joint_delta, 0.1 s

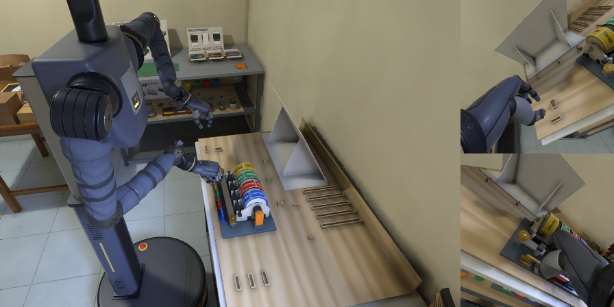R joints -10 1 -57 99 -49 -62 59, 336 80 66, 22 2 -98, 97 12 22, 5, tips 15 32 124, 16 61 125, 6 44 74, -10 40 66, -21 39 60. L joints -33 90 -31 140 -18 -57 107, 299 331 175, 9 2 -100, -99 -13 -9, 9, tips 15 -30 124, 15 -64 126, 6 -44 75, -9 -40 66, -22 -39 60. Torso joints 847. Base. Camera 358 -786 891, 4 78 -62, 100 -5 -1

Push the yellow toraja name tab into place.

R500499500492496505507501t500500500i500500500m499500500r500500501l500500500 L500500500500500500500501t500500500i500500500m500500500r500500500l500500500 B500500500
